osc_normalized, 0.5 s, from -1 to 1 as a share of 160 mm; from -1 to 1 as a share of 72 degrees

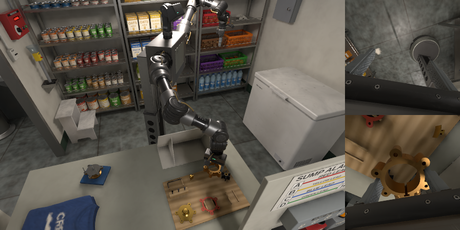R 481 -563 126, 0 0 -100, -98 18 0, 80. L 371 517 481, 0 0 -100, 0 -100 0, 110. Base. Camera 469 -1214 1023, -25 74 -63, 96 29 -4

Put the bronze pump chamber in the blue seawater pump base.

[0.030, 0.082, 0.061, 0.003, -0.005, 0.284, -0.27, 0.000, 0.000, 0.000, 0.000, 0.000, 0.000, -1.00, 0.000, 0.000, 0.000]
